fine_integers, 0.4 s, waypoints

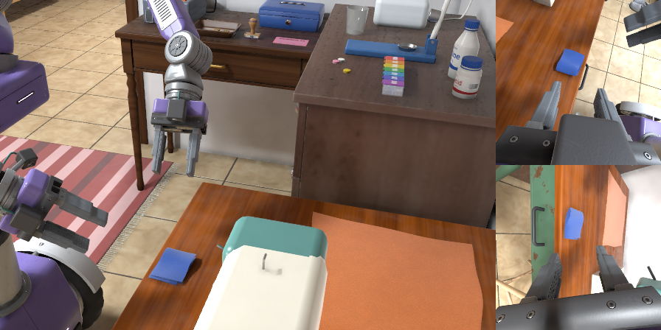R 481 -243 863, 76 31 -57, 53 21 82, 50. L 555 -70 892, 10 -70 -71, -99 -14 0, 50. Camera 872 -837 1390, -20 84 -51, 97 25 3
48059,-24324,86287,13466,19895,10434,5045,55487,-6974,89201,19014,-16454,7856,5039

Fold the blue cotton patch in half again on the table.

done
